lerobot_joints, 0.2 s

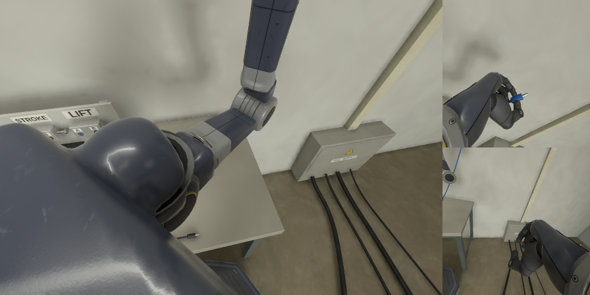R joints 85 85 -43 61 119 -109 -33, 381 -475 1271, 1 45 -90, 82 51 26, 10, tips 17 29 106, 18 64 108, 6 44 74, -10 40 66, -21 39 59. L joints 13 88 -8 101 -18 -105 91, 538 315 1530, 99 -11 -11, -11 -99 0, 2, tips 18 -34 105, 18 -57 107, 7 -45 62, -10 -43 55, -22 -42 51. Torso joints 658. Base. Head 50 50. Camera 83 57 1515, 41 49 -77, 77 -64 0
{"right_j1.pos": 85.0, "right_j2.pos": 84.8, "right_j3.pos": -43.4, "right_j4.pos": 61.4, "right_j5.pos": 119.4, "right_j6.pos": -108.8, "right_j7.pos": -32.7, "right_grip.pos": 10, "right_thumb_x.pos": 17.2, "right_thumb_y.pos": 29.3, "right_thumb_z.pos": 106.5, "right_index_x.pos": 17.7, "right_index_y.pos": 64.1, "right_index_z.pos": 108.1, "right_middle_x.pos": 6.4, "right_middle_y.pos": 43.8, "right_middle_z.pos": 73.8, "right_ring_x.pos": -9.8, "right_ring_y.pos": 40.1, "right_ring_z.pos": 66.3, "right_little_x.pos": -21.1, "right_little_y.pos": 39.0, "right_little_z.pos": 59.3, "left_j1.pos": 12.9, "left_j2.pos": 87.7, "left_j3.pos": -7.8, "left_j4.pos": 101.0, "left_j5.pos": -18.1, "left_j6.pos": -105.4, "left_j7.pos": 91.2, "left_grip.pos": 2, "left_thumb_x.pos": 18.4, "left_thumb_y.pos": -34.4, "left_thumb_z.pos": 105.4, "left_index_x.pos": 18.4, "left_index_y.pos": -57.4, "left_index_z.pos": 107.4, "left_middle_x.pos": 6.8, "left_middle_y.pos": -45.0, "left_middle_z.pos": 62.3, "left_ring_x.pos": -9.9, "left_ring_y.pos": -43.0, "left_ring_z.pos": 55.4, "left_little_x.pos": -21.8, "left_little_y.pos": -41.8, "left_little_z.pos": 50.5, "t1.pos": 658.3, "forward.pos": 0.0, "left.pos": 0.0, "turn_left.pos": 0.0, "pan.pos": 50.0, "tilt.pos": 49.9}

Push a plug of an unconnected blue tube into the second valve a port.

{"right_j1.pos": 85.0, "right_j2.pos": 84.6, "right_j3.pos": -43.5, "right_j4.pos": 61.7, "right_j5.pos": 119.3, "right_j6.pos": -108.7, "right_j7.pos": -32.6, "right_grip.pos": 10, "right_thumb_x.pos": 17.2, "right_thumb_y.pos": 30.1, "right_thumb_z.pos": 105.9, "right_index_x.pos": 17.6, "right_index_y.pos": 64.0, "right_index_z.pos": 108.1, "right_middle_x.pos": 6.4, "right_middle_y.pos": 44.1, "right_middle_z.pos": 73.8, "right_ring_x.pos": -9.8, "right_ring_y.pos": 40.2, "right_ring_z.pos": 66.4, "right_little_x.pos": -21.5, "right_little_y.pos": 39.7, "right_little_z.pos": 58.6, "left_j1.pos": 10.5, "left_j2.pos": 89.0, "left_j3.pos": -9.9, "left_j4.pos": 100.4, "left_j5.pos": -20.2, "left_j6.pos": -106.2, "left_j7.pos": 93.3, "left_grip.pos": 0, "left_thumb_x.pos": 19.4, "left_thumb_y.pos": -42.4, "left_thumb_z.pos": 101.4, "left_index_x.pos": 20.5, "left_index_y.pos": -48.3, "left_index_z.pos": 102.2, "left_middle_x.pos": 6.8, "left_middle_y.pos": -45.8, "left_middle_z.pos": 62.0, "left_ring_x.pos": -10.8, "left_ring_y.pos": -43.8, "left_ring_z.pos": 54.7, "left_little_x.pos": -21.6, "left_little_y.pos": -42.6, "left_little_z.pos": 50.2, "t1.pos": 658.9, "forward.pos": -0.2, "left.pos": 0.1, "turn_left.pos": 0.0, "pan.pos": 49.8, "tilt.pos": 49.9}
